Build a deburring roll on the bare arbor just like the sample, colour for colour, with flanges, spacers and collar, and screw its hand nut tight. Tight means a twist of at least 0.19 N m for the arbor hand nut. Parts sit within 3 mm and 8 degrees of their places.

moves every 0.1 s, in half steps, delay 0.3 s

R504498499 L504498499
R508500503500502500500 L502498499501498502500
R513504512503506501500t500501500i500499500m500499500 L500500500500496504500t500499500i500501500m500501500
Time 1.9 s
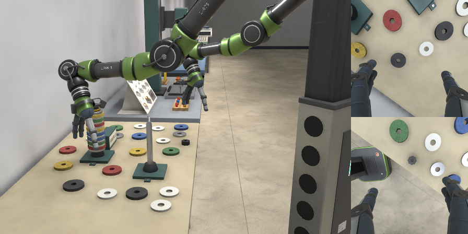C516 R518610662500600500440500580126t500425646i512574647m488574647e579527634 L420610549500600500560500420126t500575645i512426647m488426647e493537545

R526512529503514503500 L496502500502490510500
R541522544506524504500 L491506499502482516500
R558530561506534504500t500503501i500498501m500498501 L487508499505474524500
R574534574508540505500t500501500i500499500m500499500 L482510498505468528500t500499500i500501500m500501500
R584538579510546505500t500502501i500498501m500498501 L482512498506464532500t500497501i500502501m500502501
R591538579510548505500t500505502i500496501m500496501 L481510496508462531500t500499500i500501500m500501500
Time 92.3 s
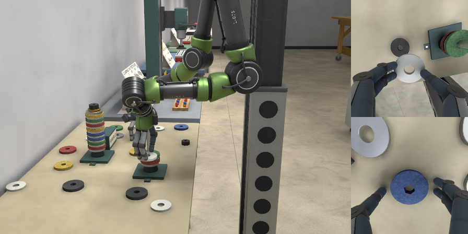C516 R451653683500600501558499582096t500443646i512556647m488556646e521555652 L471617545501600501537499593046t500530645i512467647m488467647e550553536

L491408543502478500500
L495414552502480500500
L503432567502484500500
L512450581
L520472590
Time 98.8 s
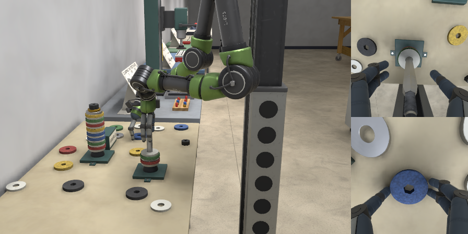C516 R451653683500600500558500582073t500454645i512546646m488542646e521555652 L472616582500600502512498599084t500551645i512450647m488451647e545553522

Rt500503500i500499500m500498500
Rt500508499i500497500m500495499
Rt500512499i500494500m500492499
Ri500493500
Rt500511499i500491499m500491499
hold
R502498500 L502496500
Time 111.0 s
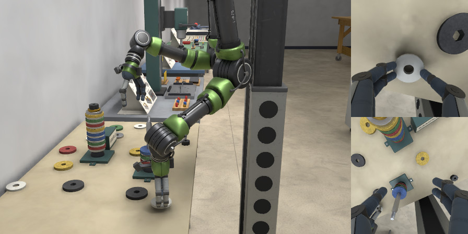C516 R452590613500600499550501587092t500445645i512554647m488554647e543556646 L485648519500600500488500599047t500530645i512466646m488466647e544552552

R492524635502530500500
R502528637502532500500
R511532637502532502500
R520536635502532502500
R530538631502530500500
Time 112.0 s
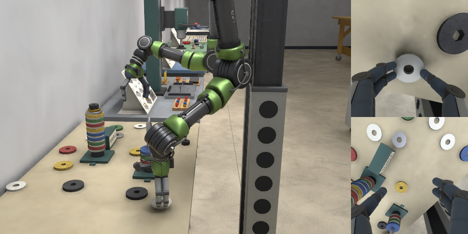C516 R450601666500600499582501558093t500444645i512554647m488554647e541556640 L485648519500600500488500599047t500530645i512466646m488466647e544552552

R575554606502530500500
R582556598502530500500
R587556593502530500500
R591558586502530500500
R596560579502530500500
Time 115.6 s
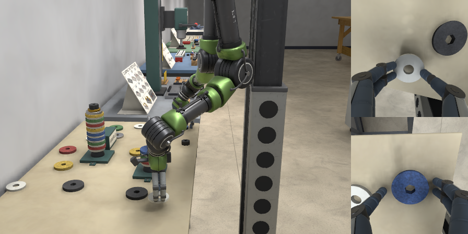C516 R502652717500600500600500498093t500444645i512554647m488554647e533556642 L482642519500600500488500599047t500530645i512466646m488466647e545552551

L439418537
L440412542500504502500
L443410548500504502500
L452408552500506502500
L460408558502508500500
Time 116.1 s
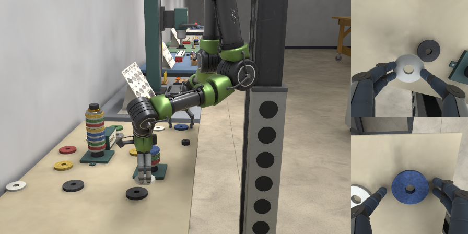C516 R502652717500600500600500498093t500444645i512554647m488554647e533556642 L471628525500600500489500599047t500530645i512466646m488466647e547553546

L473408563502508500500
L483408569502508500500
L492408572502510500500
L496410573502510500500
L501414578502510500500
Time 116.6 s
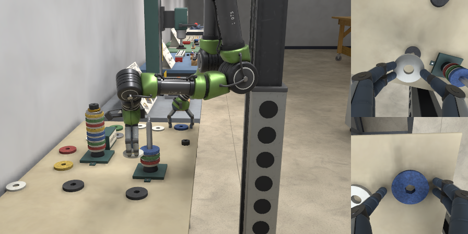C516 R502652717500600500600500498093t500444645i512554647m488554647e533556642 L462610536500600499494501600047t500530645i512466646m488466647e546553540

L504422583502510500500
L515438591502512500500
L525456599502512502500
L534476603502512502500
L540490602502512500500
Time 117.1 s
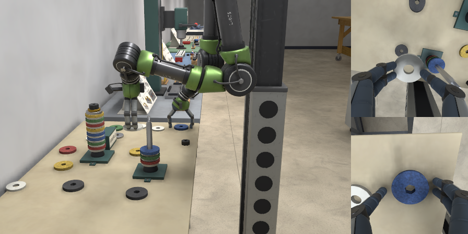C516 R502652717500600500600500498093t500444645i512554647m488554647e533556642 L461592552500600500500500600047t500530645i512466646m488466647e545554534

L540500594502510500500
L537502584502508500500
L532504571502508500500
L527502557
L519502541502504500500
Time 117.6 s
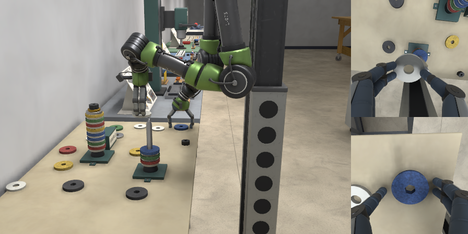C516 R502652717500600500600500498093t500444645i512554647m488554647e533556642 L467588572500600499509501600047t500530645i512466646m488466647e545554527

L512500528
L507500515
hold
hold
hold
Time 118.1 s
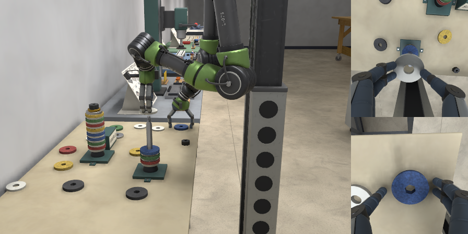C516 R502652717500600500600500498093t500444645i512554647m488554647e533556642 L472589582500600500512500599047t500530645i512466646m488466647e542554523

hold
L502504498
L502508498
L502514498
L502518498
L502522500
L502526500
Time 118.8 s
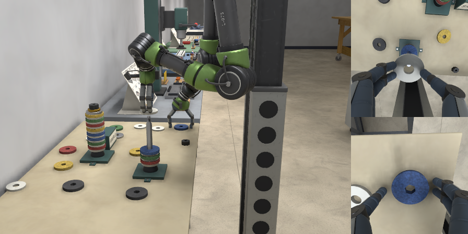C516 R502652717500600500600500498093t500444645i512554647m488554647e533556642 L472589582500600500512500599047t500530645i512466646m488466647e542554523

L502528500
L502528498
L502526498
L502528498
L502526498
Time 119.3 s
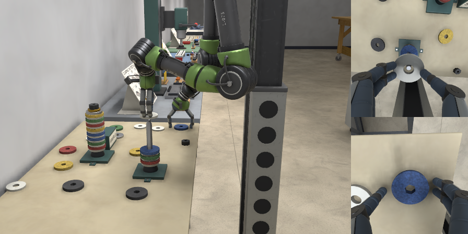C516 R502652717500600500600500498093t500444645i512554647m488554647e533556642 L472594583500600500512500599047t500530645i512466646m488466647e543554523

L502528498
L502536498
L502544500
L502552500
L502554500
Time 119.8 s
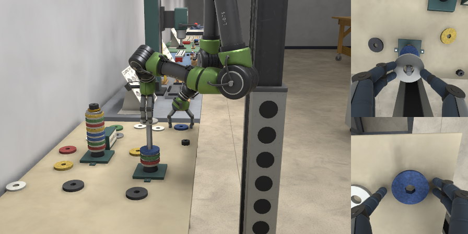C516 R502652717500600500600500498093t500444645i512554647m488554647e533556642 L472600582500600500512500599047t500530645i512466646m488466647e544553522

L502550498
L502546498
L502536498
L502526500
L502516500
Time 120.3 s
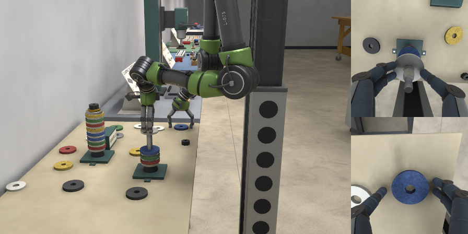C516 R502652717500600500600500498093t500444645i512554647m488554647e533556642 L472610582501600500512500599047t500530645i512466646m488466647e544553522

L502512500
hold
hold
hold
hold
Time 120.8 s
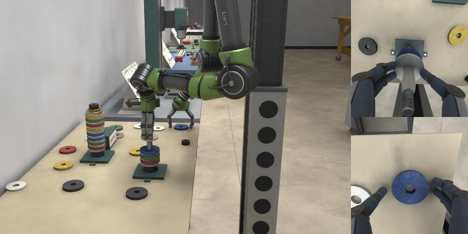C516 R502652717500600500600500498093t500444645i512554647m488554647e533556642 L472615582500600500512500599047t500530645i512466646m488466647e544553522

Lt500490498i500507499m500509499
Lt500502500i500498500m500499500
Lt500516500i500488500m500488500
Lt500521500i500484500m500484500
Lt500519500m500485500
Lt500510500
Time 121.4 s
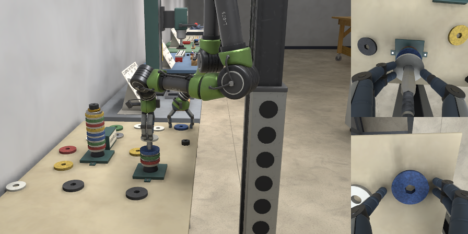C516 R502652717500600500600500498093t500444645i512554647m488554647e533556642 L472616582500600500512500599048t500530645i512465647m488466647e544553522

Lt500503500
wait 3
Rt500505500i500495500m500495500
hold
Rt500505500i500495500m500495500
Rt500505500i500495500m500495500
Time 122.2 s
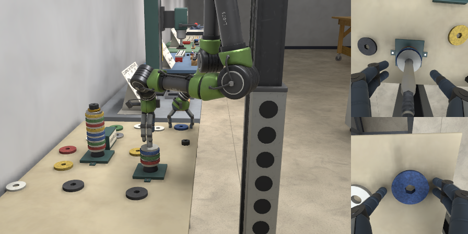C516 R502652717500600500600500498093t500444645i512554647m488554647e533556642 L472616582500600500512500599084t500551646i512450647m488450647e544553522

Rt500505500i500495500m500495500
Rt500505500i500495500m500495500
Rt500505500i500495500m500495500
Rt500505500i500495500m500495500
Rt500505500i500495500m500495500
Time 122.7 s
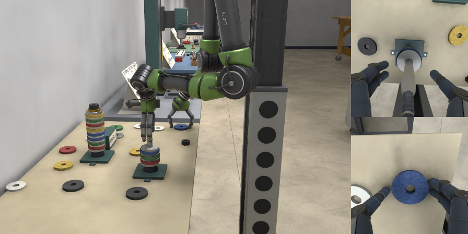C516 R502652717500600500600500498078t500452645i512547646m488547647e533556642 L472616582500600500512500599084t500551646i512450647m488450647e544553522

Rt500502500i500498500m500498500
Rt500506500i500496500m500496500
Rt500510499i500493500m500493500
Rt500511499i500492500m500492500
Rt500511499i500491499m500491499
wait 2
R500494500 L502492500
R500488500 L502482500
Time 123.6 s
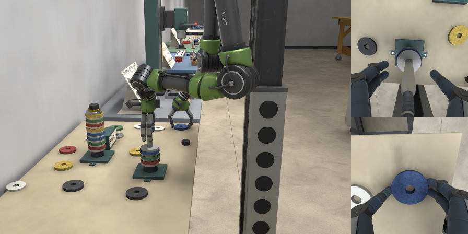C516 R502652717500600500600500498069t500457645i512543647m488543647e533556642 L472616582500600500512500599084t500551646i512450647m488450647e544553522

R502474498 L502462498
R500462498 L500442498
R495448495500498500500 L500418498
R488436492500496500500 L502398498
R470426484500492500500 L499386494
R452422476500486500500 L495384485500498500500
